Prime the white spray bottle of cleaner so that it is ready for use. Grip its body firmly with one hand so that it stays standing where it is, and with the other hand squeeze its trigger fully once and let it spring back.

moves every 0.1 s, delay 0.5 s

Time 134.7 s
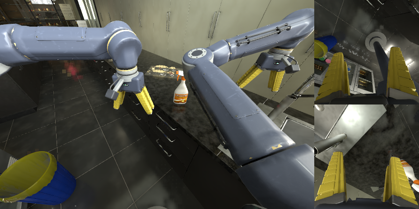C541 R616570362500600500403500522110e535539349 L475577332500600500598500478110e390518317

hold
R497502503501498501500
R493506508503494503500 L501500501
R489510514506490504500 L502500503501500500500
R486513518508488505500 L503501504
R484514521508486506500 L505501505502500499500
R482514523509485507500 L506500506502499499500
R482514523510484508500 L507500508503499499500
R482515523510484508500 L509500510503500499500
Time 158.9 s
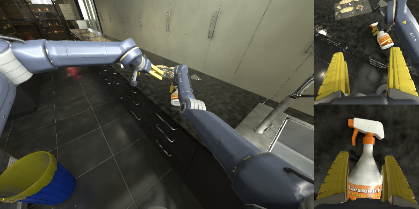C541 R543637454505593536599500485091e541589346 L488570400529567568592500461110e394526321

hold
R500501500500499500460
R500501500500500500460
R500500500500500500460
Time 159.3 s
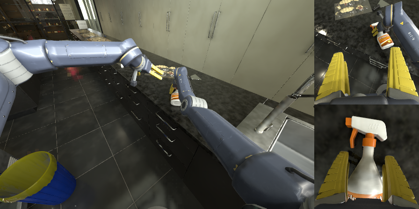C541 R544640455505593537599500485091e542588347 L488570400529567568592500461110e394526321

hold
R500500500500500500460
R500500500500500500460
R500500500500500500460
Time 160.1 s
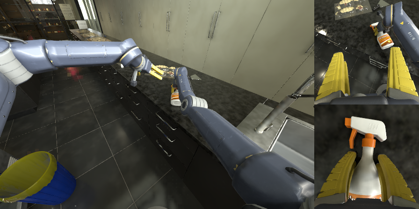C541 R544640455505593537599500486051e542588347 L488570400529567568592500461110e394526321

R499498500500500500490
R500499501500500500490
R500499500500500500490
R500497500501500500500
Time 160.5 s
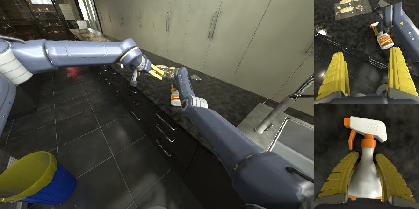C541 R544640455505593537599500486032e542588347 L488570400529567568592500461110e394526321

R499494499504500500490
R499489499507500499490
R499484498510500498490
R499480497512500498500
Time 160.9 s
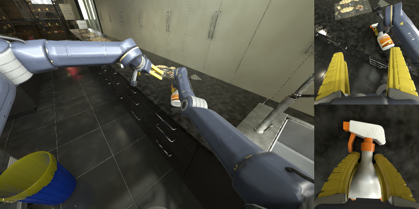C541 R544640455505593537599500486032e542588347 L488570400529567568592500461110e394526321

R499480495514501498490e489536481
R499481495513501498490
R500485495511500498490
R500489496508500499490
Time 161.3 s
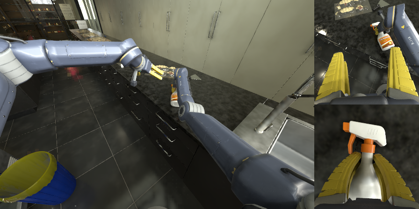C541 R544636455506589546599500486026e538598342 L488570400529567568592500461110e394526321

R500495498504500500490
R500499499501500500490
hold
hold
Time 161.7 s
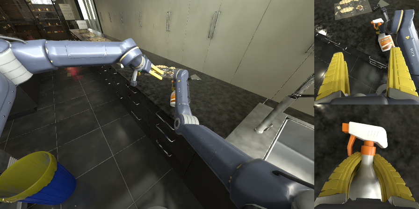C541 R543629453509579561599500486020e534611335 L488570400529567568592500461110e394526321

R500499500e505501501
Re516503502
Re524505502
Re526504502
